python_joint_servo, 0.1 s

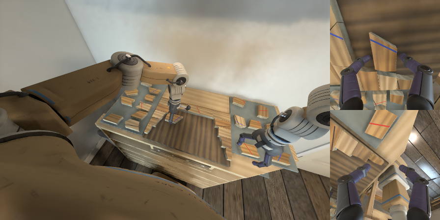R joints 102 27 -112 105 -71 5 -58, 376 -215 129, 0 0 -100, -71 -70 0, 68, tips 0 -43 146, 0 42 147. L joints 84 5 -108 54 -71 5 147, 466 160 42, 0 0 -100, -99 -10 0, 69, tips 0 43 146, 0 -43 146. Torso joints 602. Base. Camera 87 32 606, 57 27 -78, 43 -90 0
right.servo_j([1.776, 0.472, -1.961, 1.838, -1.233, 0.093, -1.004])
right.gripper.move(0.068)
right.move_thumb(0.000, -0.043, 0.146)
right.move_index(0.000, 0.042, 0.147)
left.servo_j([1.460, 0.085, -1.893, 0.937, -1.233, 0.092, 2.562])
left.gripper.move(0.069)
left.move_thumb(0.000, 0.043, 0.146)
left.move_index(0.000, -0.043, 0.146)
torso.move(0.602)
base.move(0.000, 0.000, 0.000)

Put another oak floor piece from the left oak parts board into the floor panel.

right.gripper.move(0.069)
right.move_thumb(0.000, -0.044, 0.146)
left.servo_j([1.499, 0.119, -1.883, 1.012, -1.259, 0.089, 2.524])
left.move_index(0.000, -0.042, 0.146)
